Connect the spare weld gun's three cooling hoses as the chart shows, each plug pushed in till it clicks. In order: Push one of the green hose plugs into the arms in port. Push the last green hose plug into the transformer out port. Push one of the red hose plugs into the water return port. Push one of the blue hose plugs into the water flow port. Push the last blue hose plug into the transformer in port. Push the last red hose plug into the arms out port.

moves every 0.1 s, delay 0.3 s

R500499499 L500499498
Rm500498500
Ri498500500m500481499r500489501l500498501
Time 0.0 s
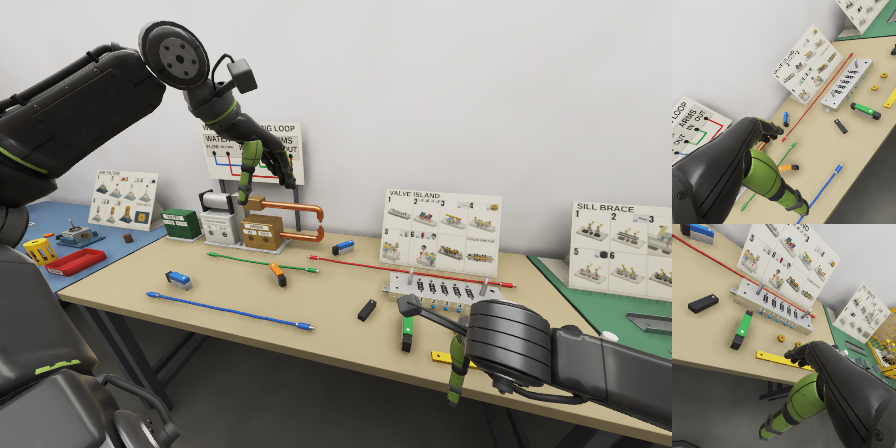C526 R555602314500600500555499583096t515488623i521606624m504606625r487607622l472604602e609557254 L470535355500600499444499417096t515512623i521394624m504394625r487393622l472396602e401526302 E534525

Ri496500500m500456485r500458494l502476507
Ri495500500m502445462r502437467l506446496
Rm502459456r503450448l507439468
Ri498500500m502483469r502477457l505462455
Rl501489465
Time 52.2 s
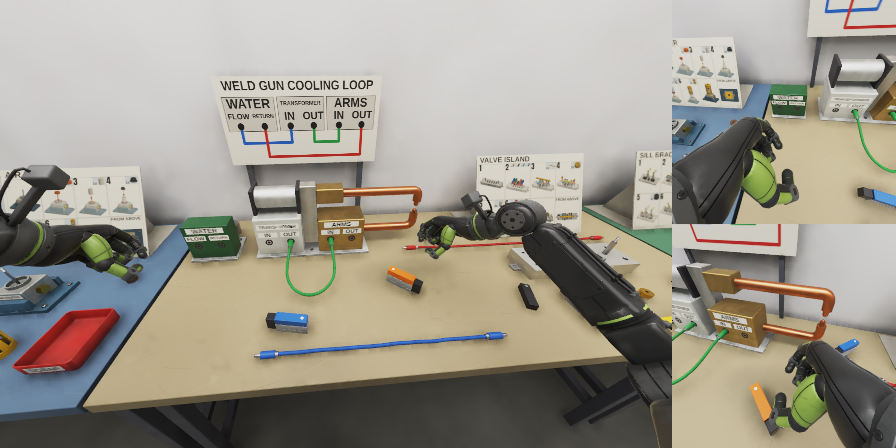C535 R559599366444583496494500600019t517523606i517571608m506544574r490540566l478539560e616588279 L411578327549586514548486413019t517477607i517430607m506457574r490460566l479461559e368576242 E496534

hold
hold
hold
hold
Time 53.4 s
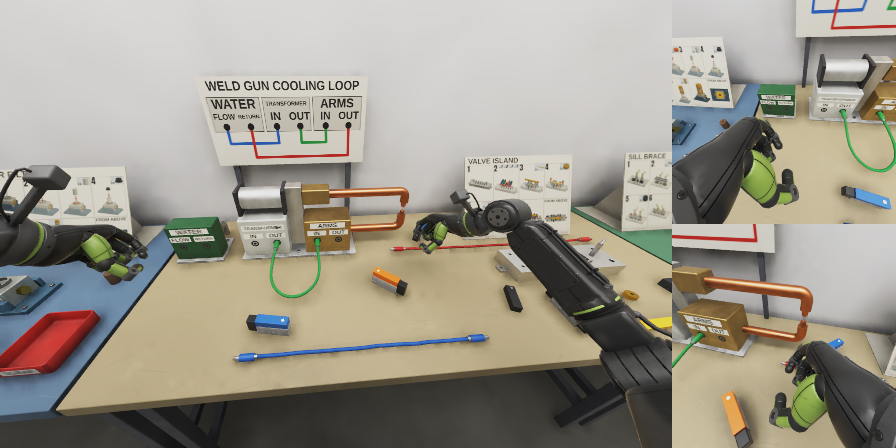C535 R558602376444583499500501600019t517523606i517571608m506544574r490540566l478539560e611590285 L412578327549586514548486413019t517477607i517430607m506457574r490460566l479461559e370576242 E496534

R497537525501509500500
R499535513501507500500
R500527504
R501515500
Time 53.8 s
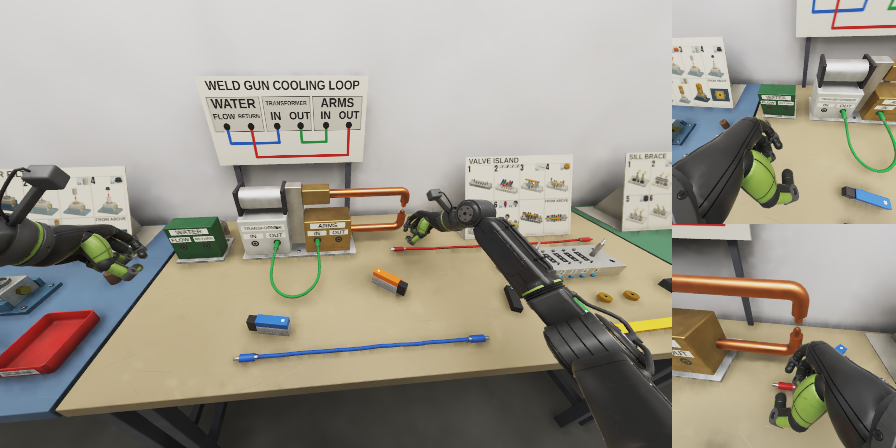C535 R556612394443582506512501599019t517523606i517571608m506544574r490540566l478539560e599592295 L412578326549586514548486413019t517477607i517430607m506457574r490460566l479461559e370576241 E496534

hold
R501500499
hold
hold
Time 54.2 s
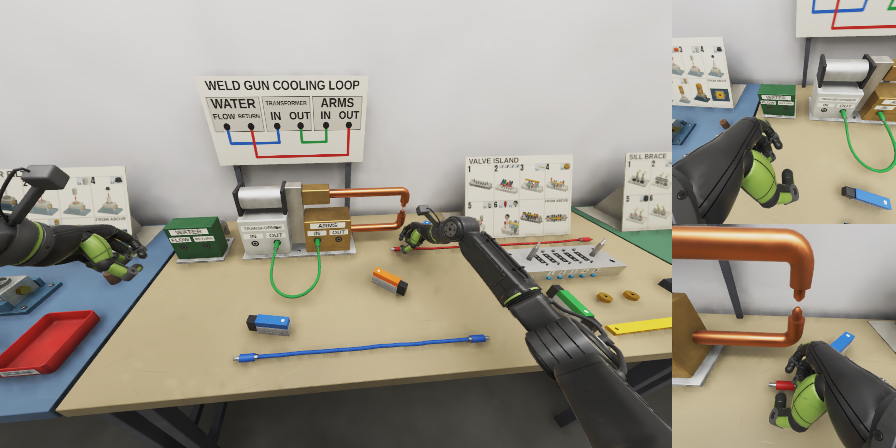C535 R555624398444582510518500598019t517523606i517571608m506544574r490540566l478539560e596596295 L412578326549586514548486413019t517477607i517430607m506457574r490460566l479461559e370576241 E496534

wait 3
R501499499
hold
hold
R501498499
hold
R501500499
R504506501
R506512504500498500500
R505514503500492500500
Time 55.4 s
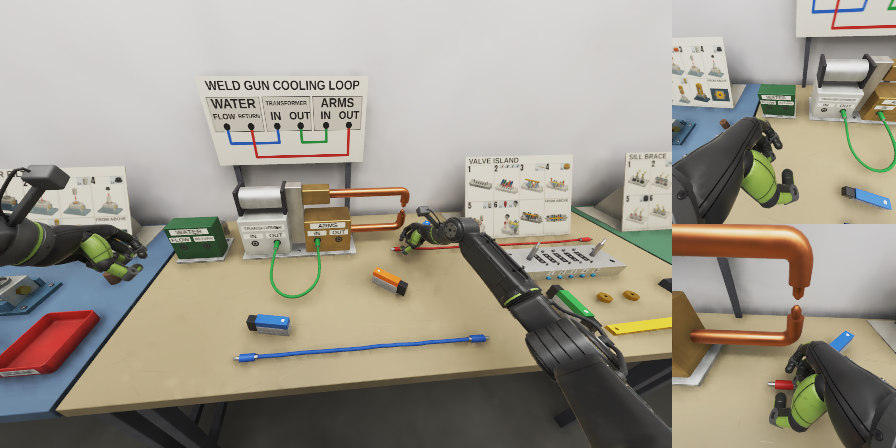C535 R555624398444582510518500598019t517523606i517571608m506544574r490540566l478539560e596596295 L412578326549586514548486413019t517477607i517430607m506457574r490460566l479461559e370576241 E496534

R502513501500486500500
R501512497500483500500
R501509494501483500500
R500508494500489500500
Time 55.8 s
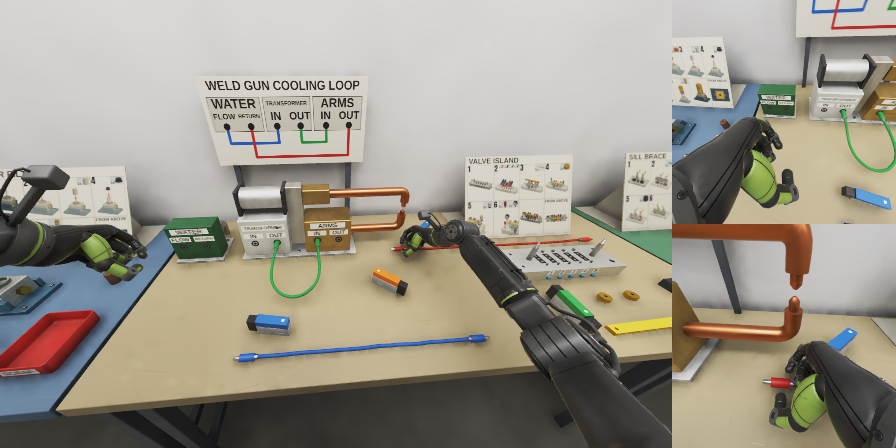C535 R557629400444582507513500599019t517523606i517571608m506544574r490540566l478539560e594596297 L412578327549586514548486413019t517477607i517430607m506457574r490460566l479461559e370576242 E496534

Rt501505500
hold
hold
Rt500502500
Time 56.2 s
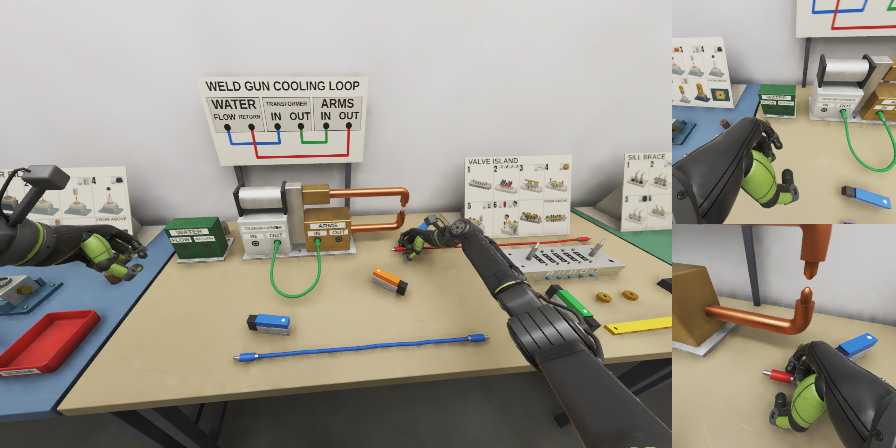C535 R558631399444583496492499600019t517523606i517571608m506544574r490540566l479538559e589594301 L412578327549586514548486413019t517477607i517430607m506457574r490460566l479461559e370576242 E496534

hold
Rt500501500
Rt500498499i500498499
Rt500500499i501495498m500500498r500500498l500501499
Rt500503498i501493497m500500497r500500497l501501498
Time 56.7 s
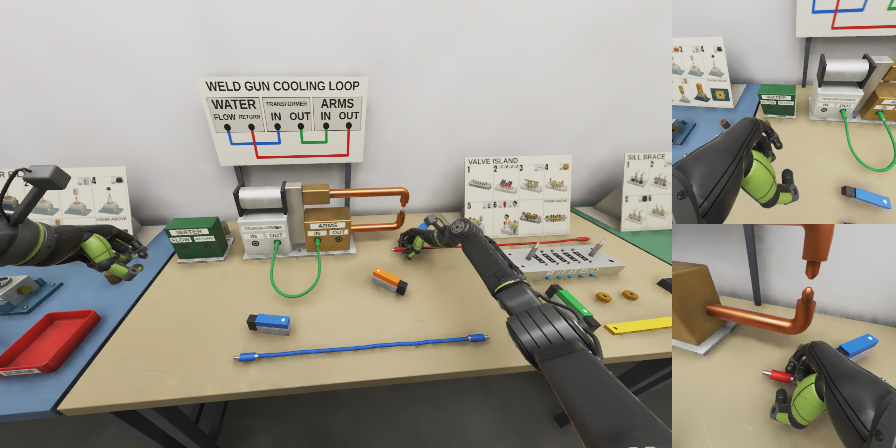C535 R558632399445583496492499600014t518528606i517571608m506544574r490540566l479538559e589594301 L412578327549586514548486413019t517477607i517430607m506457574r490460566l479461559e370576242 E496534

Rt500502499i500496499m500500497r500500497l501500497
Rt500503500i500497500m500500497r500500497l501500498
Rt500502500i500497500m500500497r500500497l500501498
R499506496t500503499i500496499m500500497l500501498
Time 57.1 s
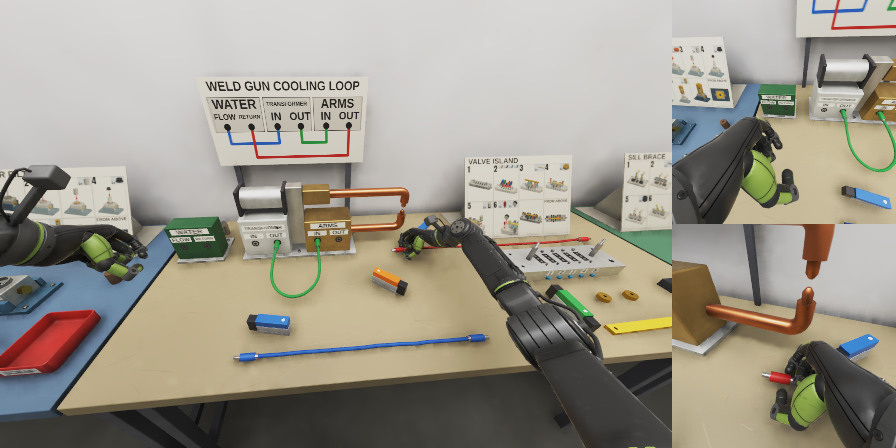C535 R558632399445583497492499600012t518529605i518567606m506544572r490540564l479539558e589594301 L412578327549586514548486413019t517477607i517430607m506457574r490460566l479461559e370576242 E496534

Rt501504499i501496499m500500497r500501498l500501498
Rt501505499i501495499m500500497r500501498l500501498
Rt501505499i501495499m500500497r500501498l500501498
Rm500500497r500501498l500501498
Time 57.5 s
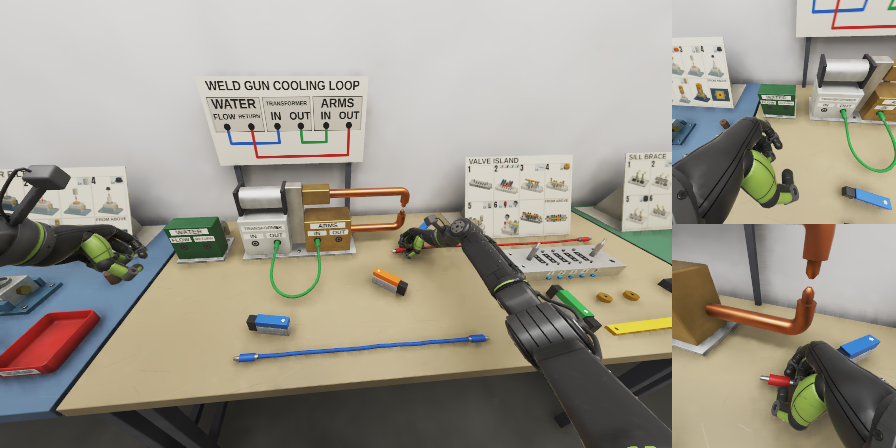C535 R558632399445583496491499600006t518532605i518563606m506544569r490540561l479539555e589593301 L412578327549586514548486413019t517477607i517430607m506457574r490460566l479461559e370576242 E496534

Rt500505498i501494498m500501498r500501498
Rt500505498i501493498m500501498
Rt500506498r500501498l500501499
hold
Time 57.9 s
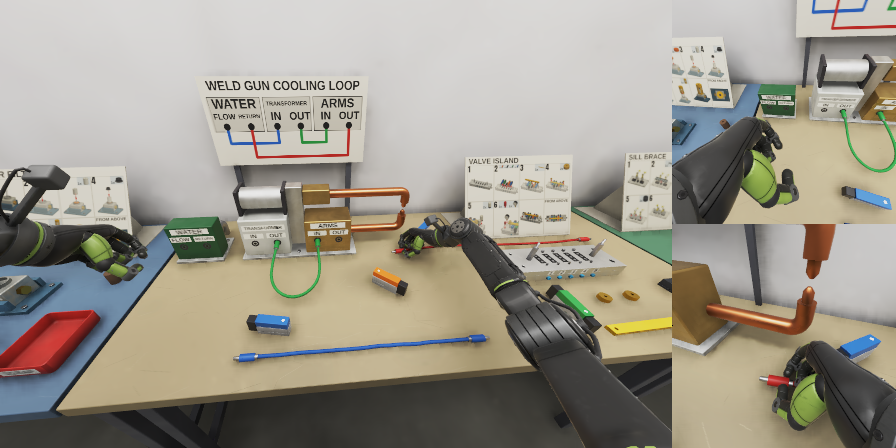C535 R557632398445583496490499600003t519535605i518562607m506544565r490541558l479541553e589593301 L412578327549586514548486413019t517477607i517430607m506457574r490460566l479461559e370576242 E496534

Ri501493497r499501499
Rr499501499
hold
hold
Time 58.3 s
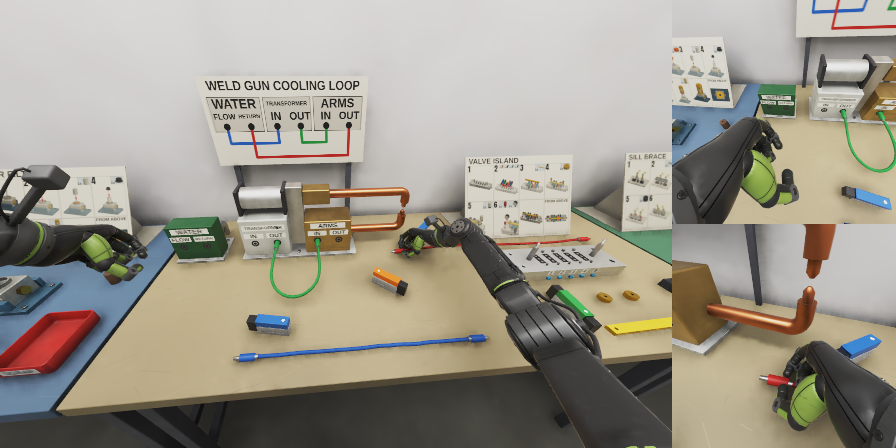C535 R557632398444583496490499600003t518535605i518562607m506545563r490542556l479542551e589593301 L412578327549586514548486413019t517477607i517430607m506457574r490460566l479461559e370576242 E496534

hold
hold
hold
hold
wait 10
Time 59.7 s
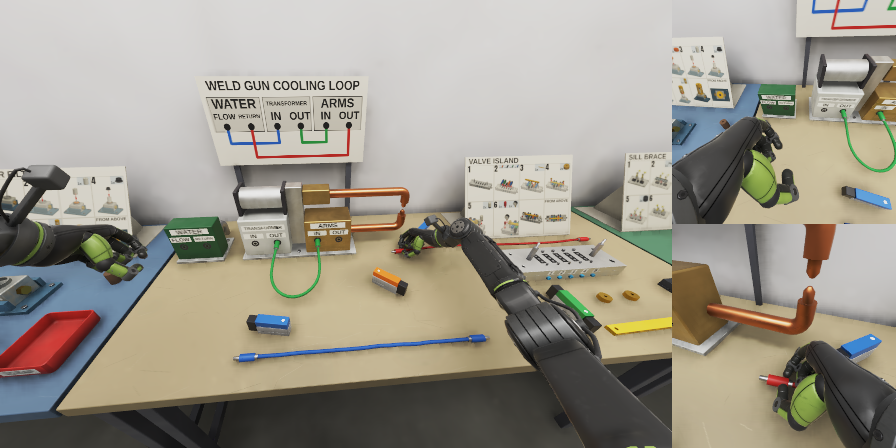C535 R557632398444583495490499600003t518535605i518561607m506545563r490543556l479542551e589593301 L412578327549586514548486413019t517477607i517430607m506457574r490460566l479461559e370576242 E496534

hold
hold
hold
hold
hold
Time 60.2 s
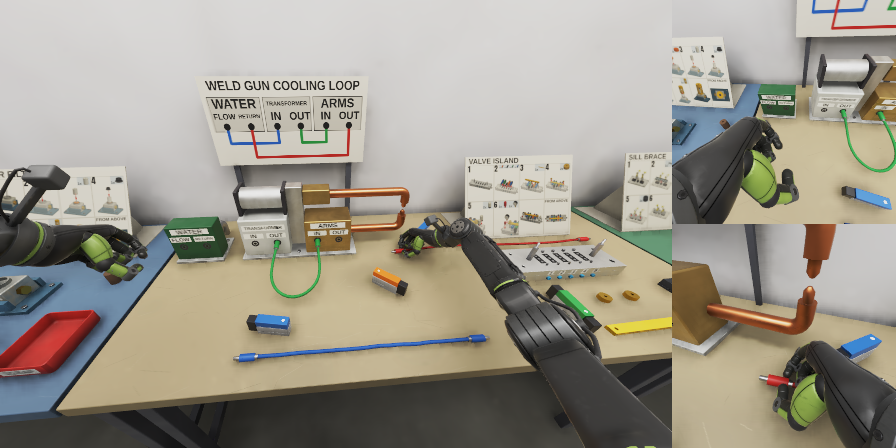C535 R557632398444583495490499600003t518535605i518561607m506545563r490543556l479542551e589593301 L412578327549586514548486413019t517477607i517430607m506457574r490460566l479461559e370576242 E496534

hold
hold
hold
hold
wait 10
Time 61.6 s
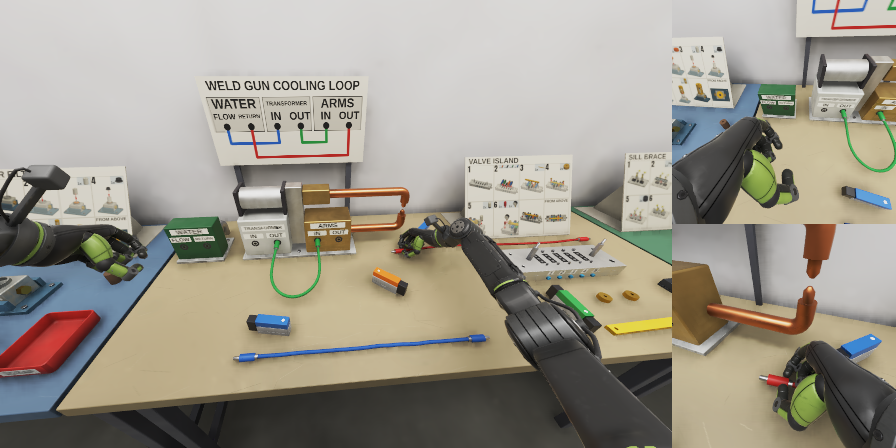C535 R557632398444583495490499600003t518535606i518561607m506545563r490543556l479542551e589593301 L412578327549586514548486413019t517477607i517430607m506457574r490460566l479461559e370576242 E496534

R498494493t500509496i501491496
R495481489t502515492i503485492m500500501r500500501l500500501
R485469487t503520488i504481488e517498491
R475463485
R467464485500501500500t502520487i500481487m500500499r500501499l500500499
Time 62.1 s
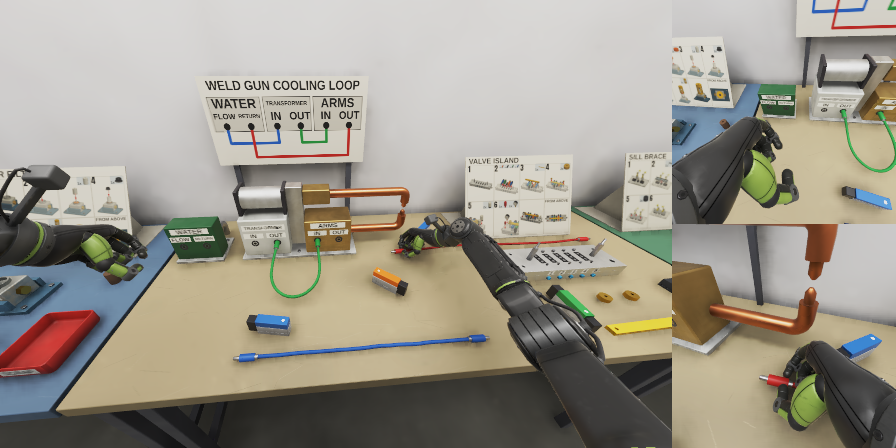C535 R557630397444583495491500600003t518535606i518561608m506545563r490543556l478542551e590594300 L412578327549586514548486413019t517477607i517430607m506457574r490460566l479461559e370576241 E496534

R463467487
R461470488499499502500
R460472489499499504500t503521486
R461472489499499506500
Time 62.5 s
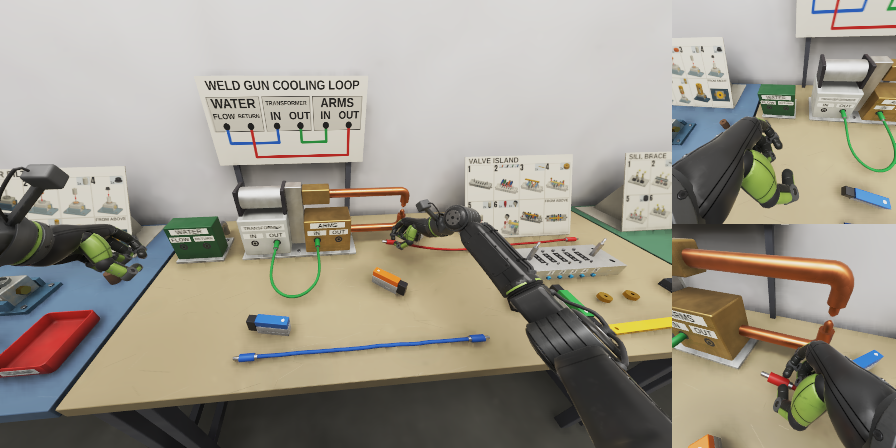C535 R545615391444583496492500600003t517535607i518561608m506545563r490543556l478542551e595593297 L412578326549586514548486413019t517477607i517430607m506457574r490460566l479461559e370576242 E496534

R460471488499499509500
R461472488499499510500
R462473489499499509500
R469478491500499507500
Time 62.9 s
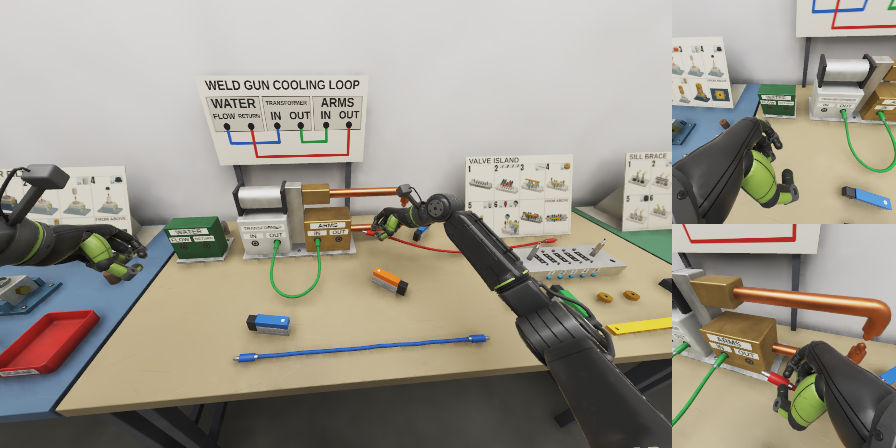C535 R527603386438579494491500600003t518535607i518561608m506545563r490543556l478542551e592592300 L412578326549586514548486413019t517477607i517430608m506457574r490460566l479461559e370576242 E496534

R478484493500499505500
R489490496500499503500
hold
hold
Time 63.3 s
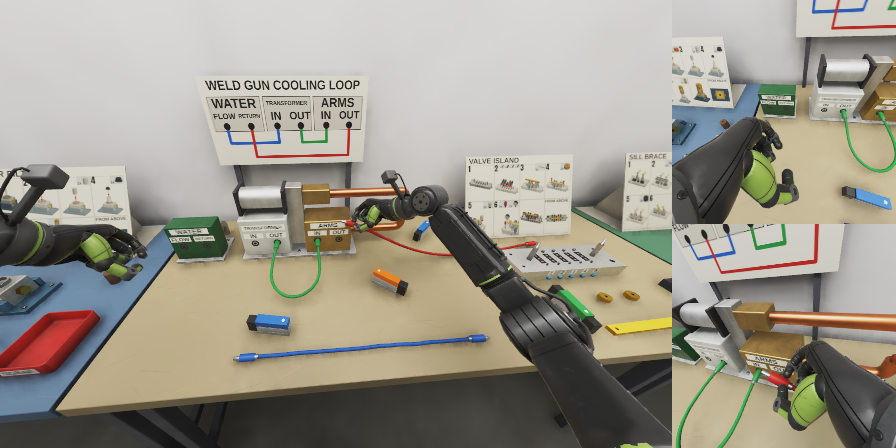C535 R512593382430571492489500599003t518535607i518561608m506545563r490543556l478542551e587592303 L412578326549586514548486413019t517477607i517430607m506457574r490460566l479461559e370576242 E496534

hold
hold
hold
B500501500
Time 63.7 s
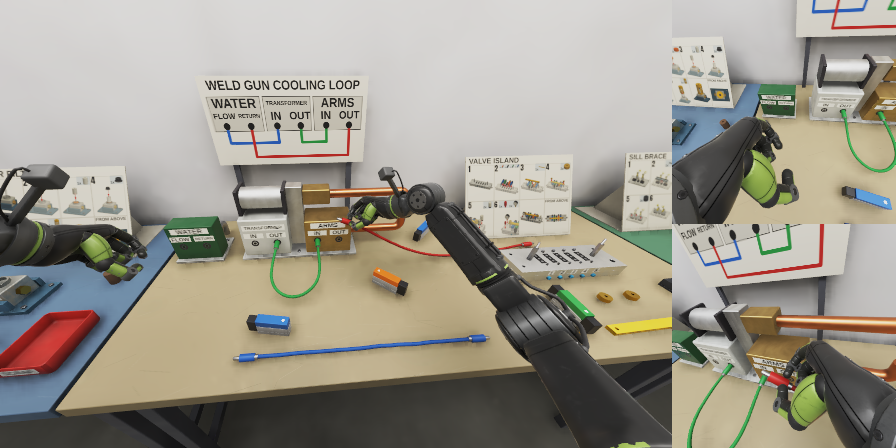C535 R510591382428569492489500599003t518535607i518561608m506545563r490543556l478542551e585592303 L412578326549586514548486413019t517477607i517430607m506457574r490460566l479461559e370576242 E496534

B500505500
B500511500
B499518500
B499524500
B499529500
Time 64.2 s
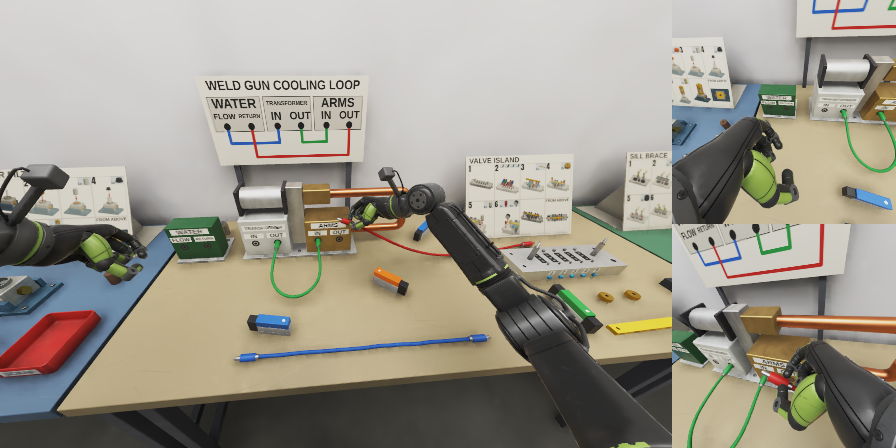C535 R510591382428569492489500599003t518535607i518561608m506545563r490543556l478542551e585592303 L412578326549586514548486413019t517477607i517430608m506457574r490460566l479461559e370576241 E496534

B498534500
B498539500
B498543500
B498547500
